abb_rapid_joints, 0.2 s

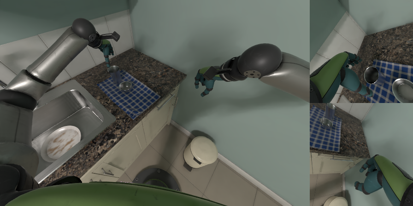R joints 86 53 -74 127 68 -78 49, 471 -129 195, 0 0 -100, 91 42 0, 18, tips 15 24 124, 15 70 125, 7 44 74, -10 40 66, -22 39 60. L joints 66 52 -48 96 45 -84 42, 643 349 190, 8 7 -99, -98 -20 -10, 92, tips 15 7 125, 21 -100 125, 4 -100 125, -12 -101 122, -27 -96 106. Camera 123 11 533, 59 9 -80, 15 -99 0
T_ROB_R: MoveAbsJ [85.8,52.6,-73.5,126.9,67.8,-77.6,49.5], vmax, fine, tool0;
T_ROB_R: g_MoveTo 18.4;
T_ROB_R: Set_thumb [15.0,23.6,124.3];
T_ROB_R: Set_index [15.3,70.2,125.1];
T_ROB_R: Set_middle [6.7,43.7,73.6];
T_ROB_R: Set_ring [-10.3,39.9,65.8];
T_ROB_R: Set_little [-21.7,39.3,59.7];
T_ROB_L: MoveAbsJ [66.0,52.1,-48.4,96.0,44.9,-83.9,41.6], vmax, fine, tool0;
T_ROB_L: g_MoveTo 91.6;
T_ROB_L: Set_thumb [14.7,6.5,124.6];
T_ROB_L: Set_index [21.1,-100.2,125.4];
T_ROB_L: Set_middle [3.6,-99.9,125.3];
T_ROB_L: Set_ring [-12.4,-100.6,121.7];
T_ROB_L: Set_little [-27.5,-96.4,106.3];

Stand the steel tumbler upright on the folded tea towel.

T_ROB_R: g_MoveTo 18.6;
T_ROB_R: Set_thumb [15.0,23.5,124.0];
T_ROB_R: Set_index [15.3,70.0,125.0];
T_ROB_R: Set_middle [6.6,43.9,73.2];
T_ROB_R: Set_ring [-10.4,39.8,65.8];
T_ROB_R: Set_little [-21.1,39.5,59.1];
T_ROB_L: MoveAbsJ [68.3,52.3,-46.4,98.9,50.5,-90.4,42.1], vmax, fine, tool0;
T_ROB_L: g_MoveTo 91.4;
T_ROB_L: Set_thumb [14.8,7.2,124.5];
T_ROB_L: Set_index [21.0,-101.0,125.2];
T_ROB_L: Set_middle [3.6,-99.8,125.3];
T_ROB_L: Set_ring [-12.3,-100.2,121.6];
T_ROB_L: Set_little [-28.2,-99.6,104.4];
